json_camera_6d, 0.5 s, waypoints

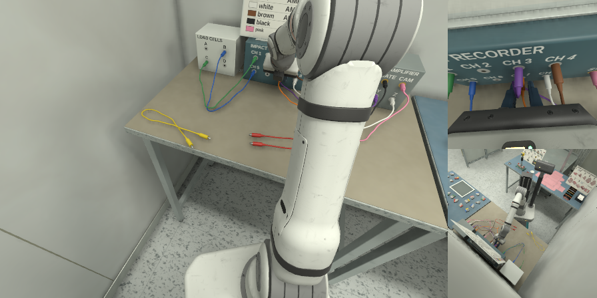R 211 -265 784, 23 8 97, 93 29 -24, 22. Base. Head -10 49. Camera 475, 0 -65 -76
{"arm": {"position": [0.211, -0.265, 0.784], "rotation": [0.297, -0.955, 0.010, 0.927, 0.286, -0.243], "gripper": 0.022}, "base": [0.000, 0.000, 0.000], "head": [-0.175, 0.859]}

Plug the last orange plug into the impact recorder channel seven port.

{"arm": {"position": [0.175, -0.256, 0.728], "rotation": [0.095, -0.993, 0.069, 0.993, 0.090, -0.079], "gripper": 0.022}, "base": [-0.001, 0.000, 0.000], "head": [-0.175, 0.859]}
